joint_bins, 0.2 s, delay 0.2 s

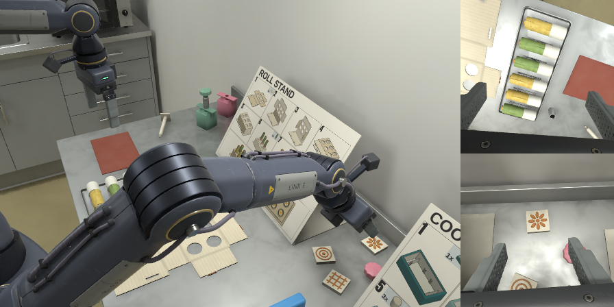R joints 10 41 3 71 -36 30 -161, 702 -339 1004, 60 -9 -79, -15 -99 0, 67. L joints -17 9 0 94 -19 84 20, 402 194 1141, 0 0 -100, 0 100 0, 110. Torso joints 529. Base. Camera 111 -643 1610, 51 63 -58, 78 -63 -1

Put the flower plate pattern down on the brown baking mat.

131 149 133 99 132 140 120 144 128 128 128 128 128 128 128 255 128 128 128 128
